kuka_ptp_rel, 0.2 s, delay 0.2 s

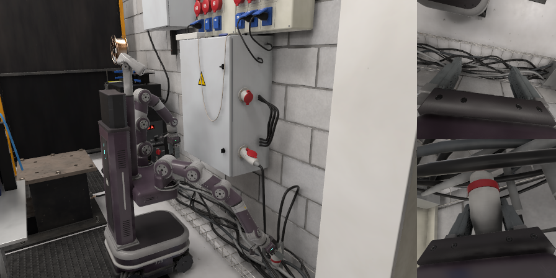R joints 47 94 13 42 -74 -26 47, 544 -559 217, 68 -12 -73, 20 98 2, 54. L joints 8 -2 -2 143 1 38 -9, 310 219 605, 2 0 -100, 0 100 0, 94. Torso joints 271. Camera -475 -1574 1271, 49 83 -28, 86 -51 -2

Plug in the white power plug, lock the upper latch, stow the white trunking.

R: PTP_REL {A1 0.56, A2 -9.23, A3 3.11, A4 7.80, A5 0.82, A6 -2.03, A7 -0.55}
R: GRIP(44.3)
